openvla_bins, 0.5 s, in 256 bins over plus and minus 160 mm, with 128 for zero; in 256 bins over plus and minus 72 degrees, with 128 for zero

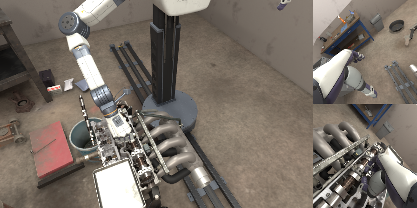R -133 151 865, 0 67 74, 64 57 -52, 5, tips 17 32 106, 19 60 108, 7 44 65, -10 42 58, -22 41 52. L 366 -229 500, 1 68 74, -44 -66 61, 96, tips 15 12 123, 21 -106 124, 4 -106 125, -13 -107 122, -28 -104 102. Base. Camera 1474, -1 -68 -74

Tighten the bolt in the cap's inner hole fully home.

129 128 127 127 97 94 11 128 128 128 127 128 127 128 128 132 128 127 132 128 127 131 128 128 128 128 128 128 255 128 128 128 128 128 128 128 128 128 128 128 128 128 128 128 128 128 128
